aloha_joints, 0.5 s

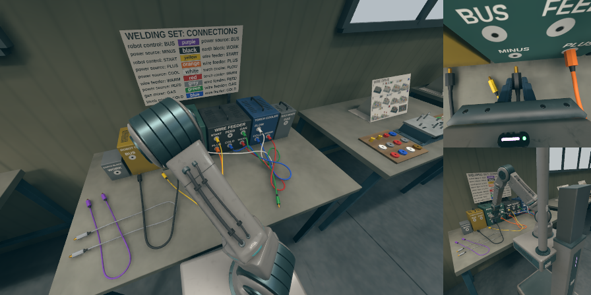R joints -44 33 -24 115 17 7 7, 588 194 57, 49 3 -87, 6 -100 0, 21. Torso joints 513. Base. Camera 3 127 681, 71 -21 -67, -29 -96 0
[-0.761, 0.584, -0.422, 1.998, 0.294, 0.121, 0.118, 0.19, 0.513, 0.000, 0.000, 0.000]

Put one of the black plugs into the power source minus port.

[-0.734, 0.608, -0.410, 1.947, 0.292, 0.146, 0.112, 0.00, 0.513, 0.000, 0.000, 0.000]
